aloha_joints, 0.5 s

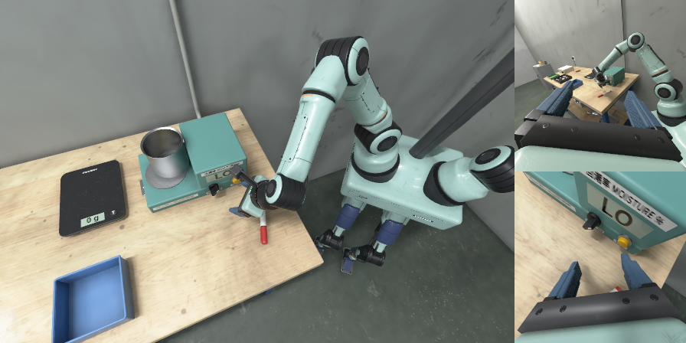R joints 52 15 38 105 113 -71 104, 292 -484 50, -18 -54 -82, -98 2 20, 73. L joints -16 -3 -23 99 64 94 53, 299 107 366, -2 -100 -7, -93 4 -37, 94. Torso joints 307. Camera 578 -342 663, -53 -18 -83, -38 93 4
[-0.271, -0.055, -0.395, 1.720, 1.117, 1.647, 0.926, 1.00, 0.902, 0.254, 0.666, 1.826, 1.970, -1.245, 1.813, 0.78, 0.307]

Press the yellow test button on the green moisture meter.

[-0.271, -0.055, -0.395, 1.721, 1.117, 1.647, 0.926, 1.00, 0.770, 0.221, 0.717, 1.616, 2.066, -1.492, 1.691, 1.00, 0.307]
